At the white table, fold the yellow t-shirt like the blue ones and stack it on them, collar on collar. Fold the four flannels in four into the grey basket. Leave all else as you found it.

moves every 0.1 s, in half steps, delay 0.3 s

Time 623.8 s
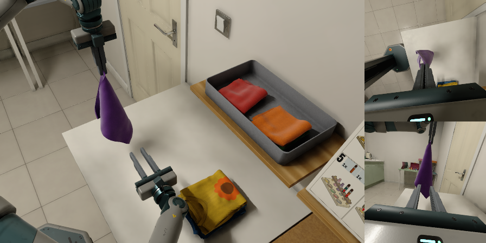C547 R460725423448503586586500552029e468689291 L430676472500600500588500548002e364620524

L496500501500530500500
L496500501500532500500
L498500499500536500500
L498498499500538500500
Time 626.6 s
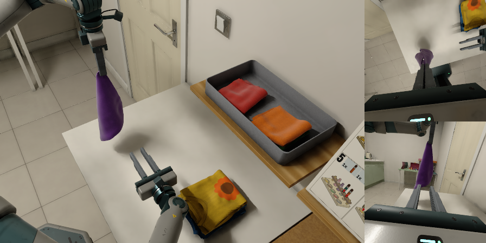C547 R460724423448503586586500552029e468689291 L431676471500600500534500406002e366626524

L498500499500548500500
L498498499499548498500
L496498501500548500500
L496498501500548500500
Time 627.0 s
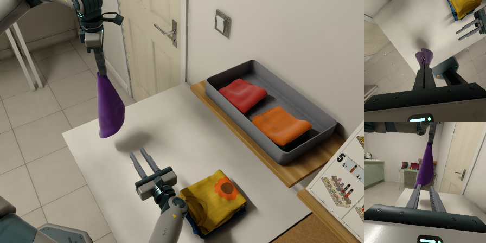C547 R460725423448503586586500552029e468689291 L431676471500600500507500400002e366625524

L496498501500548500500
L498498499500548500500e504504499
L498498499500548500500e499492498
L498498499500548500500e495480497
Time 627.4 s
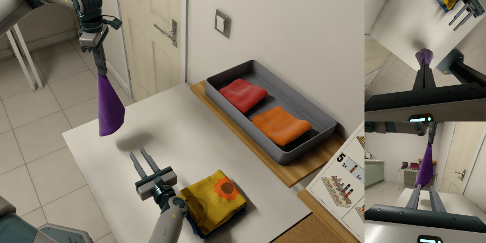C547 R460725423448503586586500552029e468689291 L431676471500600500476500403002e367626524

L496498501500548500500
L496498501500548500500
L496498499500548500500
L498498499500548500500
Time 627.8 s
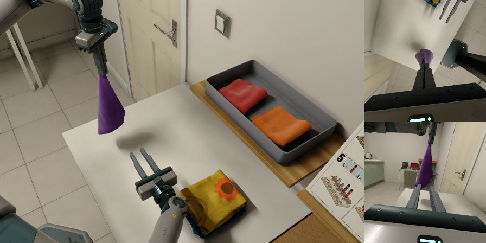C547 R460725423448503586586500552029e468689291 L431676471500600500450500413002e366624524

L498498499500548500500
L498500499500548500500
L496498501500548500500
R496498501 L496498501500548500500e502502499
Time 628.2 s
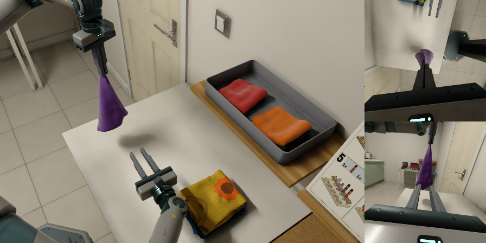C547 R460725423448503586586500552029e468689291 L431676471500600500429500430002e367626524

R493496504 L496498501500548500500e498490499
R489496507 L498498499500548500500e495480497
R486494510 L498498499499548498500
R484494510500498500500 L498498499499548498500
